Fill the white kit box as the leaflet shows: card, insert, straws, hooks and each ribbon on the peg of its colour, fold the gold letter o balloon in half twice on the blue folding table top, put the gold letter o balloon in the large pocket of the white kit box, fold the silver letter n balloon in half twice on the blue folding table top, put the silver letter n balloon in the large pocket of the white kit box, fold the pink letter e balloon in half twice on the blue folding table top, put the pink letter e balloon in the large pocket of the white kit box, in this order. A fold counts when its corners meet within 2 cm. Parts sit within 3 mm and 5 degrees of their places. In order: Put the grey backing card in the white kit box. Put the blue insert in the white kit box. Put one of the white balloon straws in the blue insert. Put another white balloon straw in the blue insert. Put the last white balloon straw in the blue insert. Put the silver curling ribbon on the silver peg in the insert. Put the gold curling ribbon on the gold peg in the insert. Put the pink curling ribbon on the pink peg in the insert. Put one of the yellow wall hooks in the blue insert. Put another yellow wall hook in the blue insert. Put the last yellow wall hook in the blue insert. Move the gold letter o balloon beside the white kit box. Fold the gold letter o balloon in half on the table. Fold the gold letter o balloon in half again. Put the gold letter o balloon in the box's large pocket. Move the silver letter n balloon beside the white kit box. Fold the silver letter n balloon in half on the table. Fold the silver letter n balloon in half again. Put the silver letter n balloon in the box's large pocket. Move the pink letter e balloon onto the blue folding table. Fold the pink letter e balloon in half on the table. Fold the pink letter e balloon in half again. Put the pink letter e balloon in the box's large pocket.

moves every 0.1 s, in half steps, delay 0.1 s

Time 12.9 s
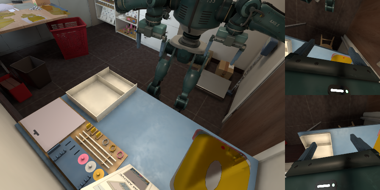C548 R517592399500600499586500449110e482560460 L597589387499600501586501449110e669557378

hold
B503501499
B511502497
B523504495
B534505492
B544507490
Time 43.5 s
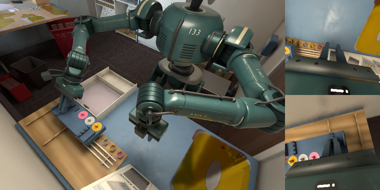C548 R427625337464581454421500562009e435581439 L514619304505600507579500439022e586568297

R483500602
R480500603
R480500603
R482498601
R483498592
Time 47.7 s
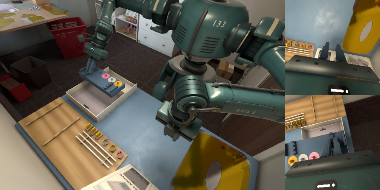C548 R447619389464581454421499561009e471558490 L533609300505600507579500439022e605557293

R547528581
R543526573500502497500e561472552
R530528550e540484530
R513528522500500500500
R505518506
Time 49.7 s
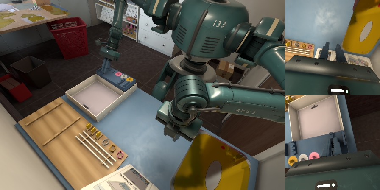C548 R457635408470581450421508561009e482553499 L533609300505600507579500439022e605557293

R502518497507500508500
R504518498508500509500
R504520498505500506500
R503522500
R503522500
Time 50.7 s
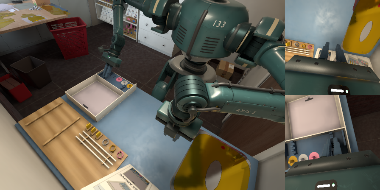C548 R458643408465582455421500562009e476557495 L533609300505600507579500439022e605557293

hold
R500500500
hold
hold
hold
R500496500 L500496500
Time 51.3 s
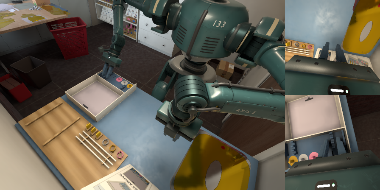C548 R458643408465582455421500562025e476557495 L533609300505600507579500439022e605557293

R500482500e502484501 L500482500e500482500
R500466500e503468502 L500466500e498466499
R500456500e503462502 L500456500e500460500
R500458500e503462502 L500458500e500462500
R500468500e498466499 L500468500e500466500
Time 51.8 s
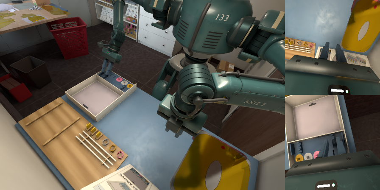C548 R458634408464582455421500562025e477549496 L533600300505600507580500439022e605549293

R500484500e494476495 L500484500e500476500
hold
hold
hold
hold
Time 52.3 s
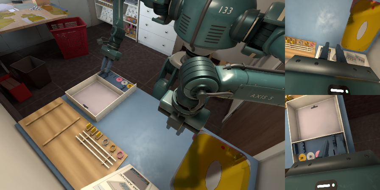C548 R458632408465582454421500562025e477546495 L533598300506600507579500439022e605546293

R501494488503494502486
R503490470506488505500
R506492436511476508500
R509496406515464514500
R508500390518458516500
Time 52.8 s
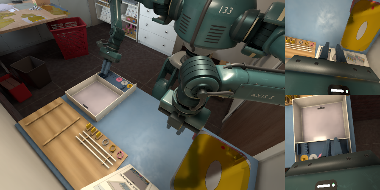C548 R459630394467583455412490546011e468551485 L533598300505600507579500439022e605546293

R507500385519454515500
R508498383521454516500
R510498384520454517500
R510498384520454517500e468512373
R508498383520454517500
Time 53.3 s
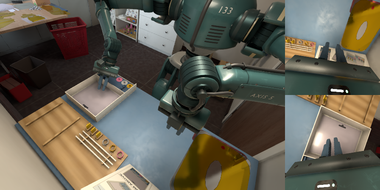C548 R461630362473587459404471501011e455560453 L533598300505600507579500439022e605546293

R509498386521454516500
R510500384521454516500
R510500384518454516500
R509500386518454516500
R507498385520454517500
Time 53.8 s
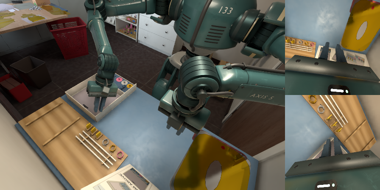C548 R463630330476591465420462455011e456559418 L533598300506600507579500439022e605546293

R508502390518454516500e544492385
R508520403515460514500
R504538425512470511500
R501546458507484508500
R498540486502494504500
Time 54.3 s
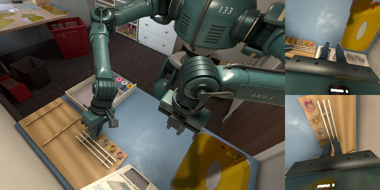C548 R465637307476593471443462427011e469562393 L533598299505600507579500439022e605546293

R497524500
hold
hold
hold
hold
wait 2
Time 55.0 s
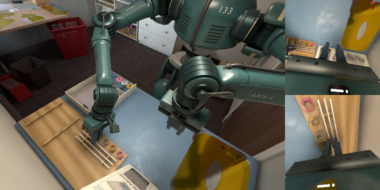C548 R465640307476592470444462427011e470564393 L533598300505600507579500439022e605546293

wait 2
R497510500500500497500
R497520500
R500528500
R501530498
R501528498
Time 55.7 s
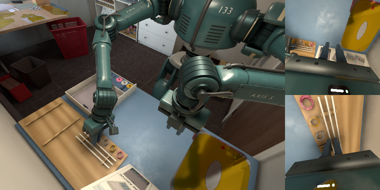C548 R464645307477593470443462427011e471567393 L533598300505600507579500439022e605546293

R500522500
R499512502
hold
hold
R500502500500500500497
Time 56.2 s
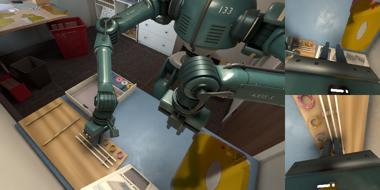C548 R464648307477593470443462427011e472568392 L533598300505600507579500439022e605546293

R500502500500500500506
R500502500500500500506
R500502500500500500506
hold
R500502500501500498506
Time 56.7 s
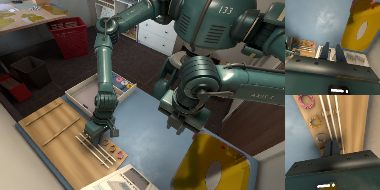C548 R464648307476592470444462427004e472568392 L533598300505600507579500439022e605546293

hold
R500502500500500500500
hold
hold
hold
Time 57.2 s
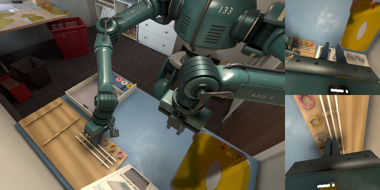C548 R464648307477593470443462427004e472568392 L533598300505600507579500439022e605546293

hold
hold
hold
hold
hold
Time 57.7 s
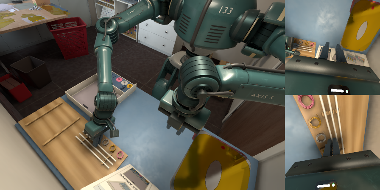C548 R464648307477593470443462427004e472568392 L533598300505600507579500439022e605546293

R500486500
R500466500
R499444502
R500434507
R500442530
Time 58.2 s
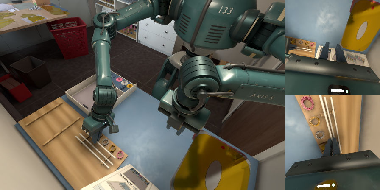C548 R464638308477592470443462427004e468563395 L533598300505600507579500439022e605546293

R501458561499500502500
R500478593
R501492614499500502500
R503502622498500503500
R504504621498500503500e470488603
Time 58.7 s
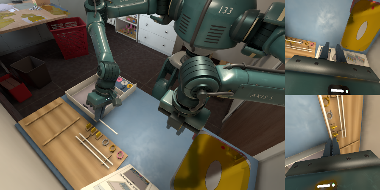C548 R465631333475591468445459428004e456557418 L533598300505600507579500439022e605546293

R504502621499500502500
R503502622499500502500
R501504624499500502500
R502504622496500502500
R503502622
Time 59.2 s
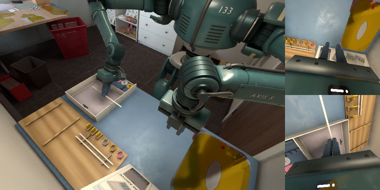C548 R466632367473589465446455429004e454555450 L533598300505600507579500439022e605546293

R504502621498502503500
R504504614
R503506598499500502500
R500518566
R501528531
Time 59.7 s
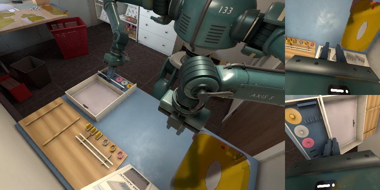C548 R467633394471588463446453430004e464553479 L533598300505600507579500439022e605546293

R500520510500500500500
hold
hold
hold
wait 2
R500500497
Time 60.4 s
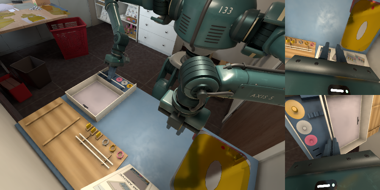C548 R467636396471588463446453430004e464553480 L533598300505600507579500439022e605546293

hold
hold
hold
R500508500
R500516500
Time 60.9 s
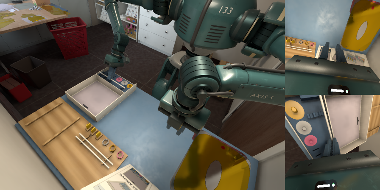C548 R467636395471588463446453430004e464554479 L533598300505600507579500439022e605546293

R502520501
R502520501
R500518500
R500514500500500500514
R500508500500500500505
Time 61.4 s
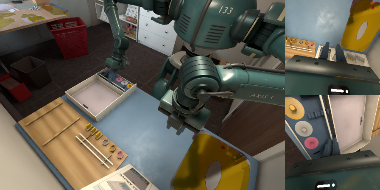C548 R467641395471588463446453430008e463555477 L533598300505600507579500439022e605546293

hold
hold
hold
hold
hold
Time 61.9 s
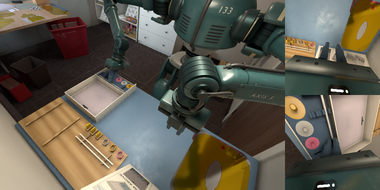C548 R467642395471588463446453430008e462555476 L533598300505600507579500439022e605546293

hold
hold
R500482500
R500464497
R499452482
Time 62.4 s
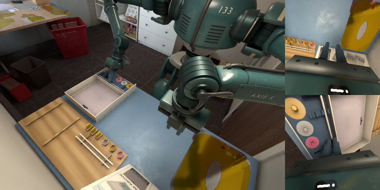C548 R467638395471588463446453430008e463554478 L533598300505600507579500439022e605546293

R500448460501500498503
R498466426e464498428
R500488394501500498500
R498496380504500498500
R499500379
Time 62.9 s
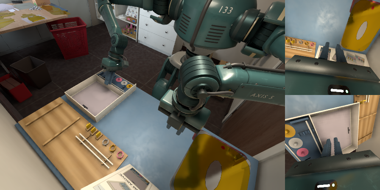C548 R467630373472589465445455429011e455554456 L533598299506600507579500439022e605546293

R499498379501500498500
R500498377502500497500e496498376
R499498379e507496378
R501500380503500500500
R501498380501500498500
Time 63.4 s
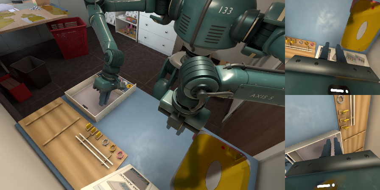C548 R466630339474591468444458428011e455555422 L533598300506600507579500439022e605546293

R501500380502500497500
R500500377
R499504379501498498500 L500500500
R499520396501498498500
R499538419
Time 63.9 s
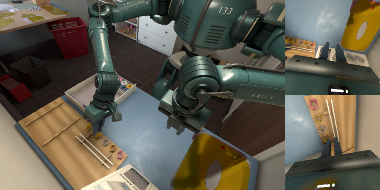C548 R467632306477592470443462427011e468560394 L533598300505600507579500439022e605546293

R498546453
R498542483
R496526499
R496508502500500500500
hold
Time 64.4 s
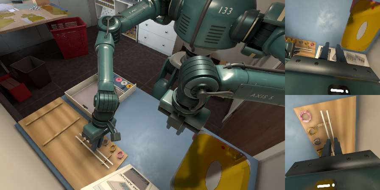C548 R466640300477592470444462427011e475565387 L533598300505600507579500439022e605546293

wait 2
R500502500
R500506500
R502514501
R502524501
R500530500
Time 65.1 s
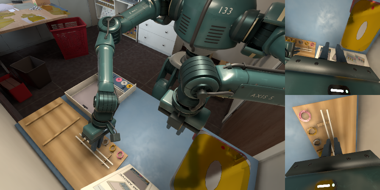C548 R466642300477592470443462427011e476567387 L533598300505600507579500439022e605546293

R500530500
R499526502
R500516500
R500508500
hold
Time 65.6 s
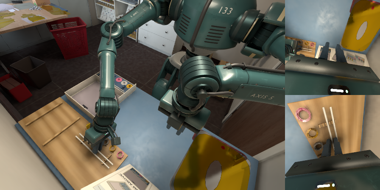C548 R466648300476592470444462427011e477570386 L533598300505600507579500439022e605546293

R500502500500500500497
R500502500500500500506
hold
R500502500500500500497
hold
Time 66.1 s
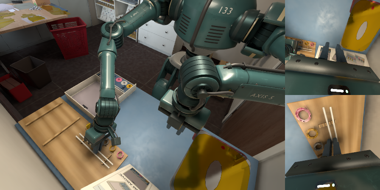C548 R466648300476592470444462427007e477570386 L533598300505600507579500439022e605546293

hold
hold
hold
R500502500500500500506
hold
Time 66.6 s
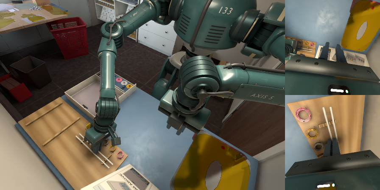C548 R466648300476592470444461427004e477570386 L533598300505600507579500439022e605546293

hold
R500486500
R500468500
R500448500
R501438506
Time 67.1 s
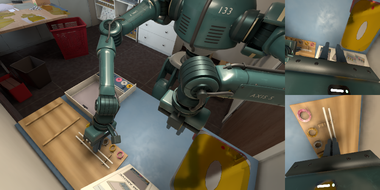C548 R466642300476592470444461427004e475566387 L533598300505600507579500439022e605546293

R502442524501500498500
R503452550
R504472581501500498500
R504492604504500498500
R507502616e451480588
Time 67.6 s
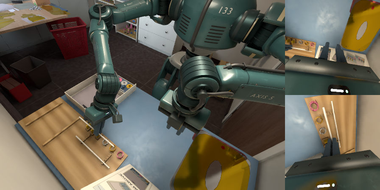C548 R467631317477593470443462427004e463558402 L533598300505600507579500439022e605546293

R509502617504500498500e459480587
R509502617
R507504616502500497500
R507502616502502497500
R508502619504502498500
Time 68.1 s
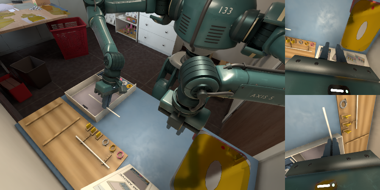C548 R470631349478593472443464426004e454555429 L533598300505600507579500439022e605546293

R507502616504500498500
R507504616504500498500
R507504616504500498500
R509502614504500498500
R507504606
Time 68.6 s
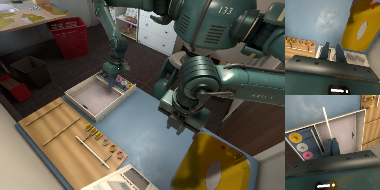C548 R472632381480594474442467425004e456554460 L533598300505600507579500439022e605546293

R507510590502500497500
R503520555
R502528524
R501520506
hold
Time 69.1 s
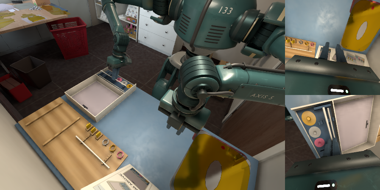C548 R473636394481595475442469425004e460554473 L533598300505600507580500439022e605546293

R500500500
hold
hold
R497508500
R494514498502500501500
R496520499
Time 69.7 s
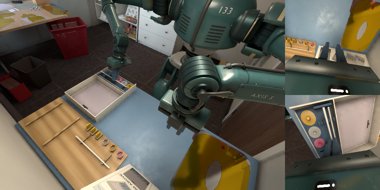C548 R473638394481595476442469425004e460555472 L533598300505600507579500439022e605546293

R500522500e492498487
R500518500
R498512499500500500514
R500508500500500500506
hold
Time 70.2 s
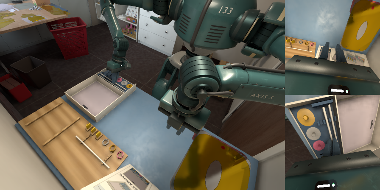C548 R473642394481595476442469425013e459555469 L533598300505600507579500439022e605546293

R500500500
hold
hold
hold
hold
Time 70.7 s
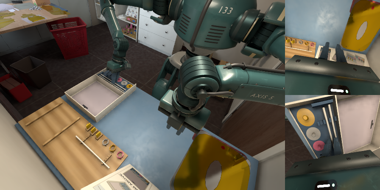C548 R473642394480595476442469425009e459555469 L533598300505600507579500439022e605546293

R500486500
R500468500
R500452490
R497448475500500500504
R495462441
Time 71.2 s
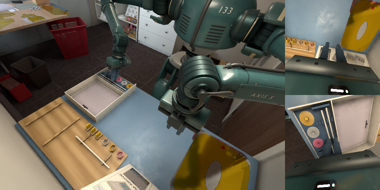C548 R472633392480595476442469425010e459553470 L533598300505600507579500439022e605546293

R492482411499500502500
R490494394
R489498386496500502500e479500386
R490498387e489500389
R490498387e498500390
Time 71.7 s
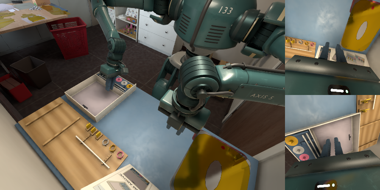C548 R470630363479594474442467426013e453553442 L533598300505600507579500439022e605546293

R489500386498500503503
R489500386
R490500387496500502497
R489500389
R489500386496498502500
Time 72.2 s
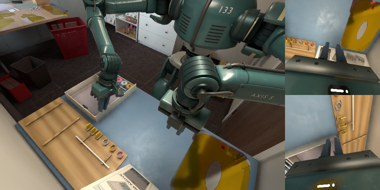C548 R466630332478594473442465426014e457555414 L533598300505600507579500439022e605546293

R490500387
R489500386
R488504390496500502500
R490522407496500502503
R491542433
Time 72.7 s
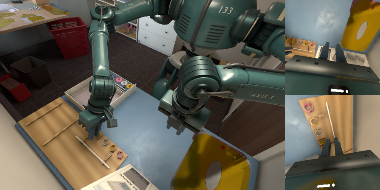C548 R464632302477593471443463426017e472561390 L533598300505600507579500439022e605546293

R493546462498500503497
R495538486
R496522499499498502497
hold
hold
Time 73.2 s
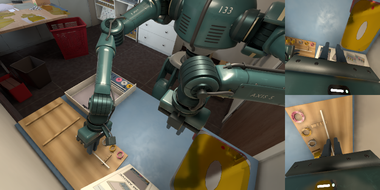C548 R463640297477593470444462426011e478566385 L533598300505600507579500439022e605546293

hold
hold
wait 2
R502510501500502500500
R502520501
R502526501
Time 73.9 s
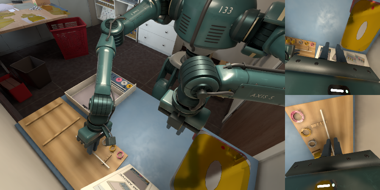C548 R463642297476592470443462427011e478567384 L533598300505600507579500439022e605546293

R502528501
R500526500
R500522500
R500512500
hold
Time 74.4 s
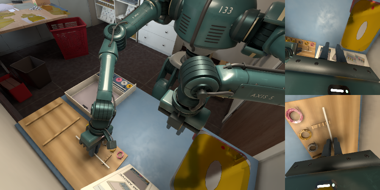C548 R463648298476593470443462427011e481571384 L533598300505600507579500439022e605546293

R500500500
R500500500498500499497
R500500500498500499506
R500500500500500500497
hold
hold
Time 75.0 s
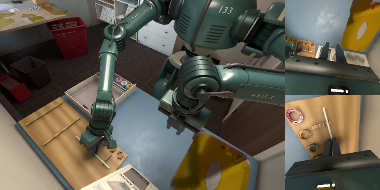C548 R463648298476592470443462427004e481571384 L533598300505600507579500439022e605546293

hold
hold
hold
R500484500500500500506
R500464500
R499446502
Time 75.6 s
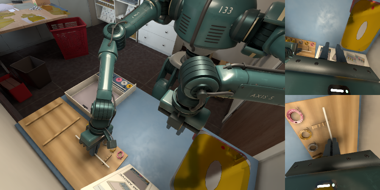C548 R463645297476592470443462427004e479569385 L533598300505600507579500439022e605546293

R501438508
R503442530501500498500
R505454559
R509476590504500498500e438464576
R513494612e439468587
